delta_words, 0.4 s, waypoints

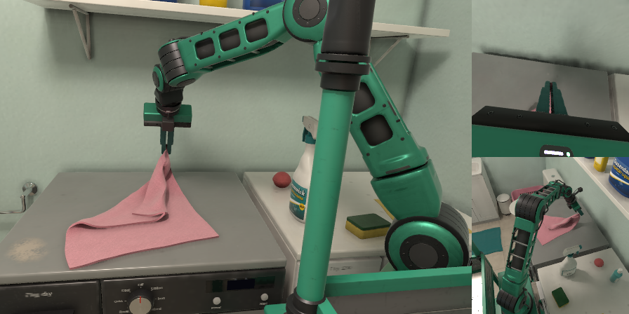R -195 297 1043, -12 84 53, 98 1 20, 5. Camera 1266, 2 28 96, 100 -7 0

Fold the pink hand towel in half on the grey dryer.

R left 9 down 31 away 32 tipnear 7 cw 6 tipright 1 close 1
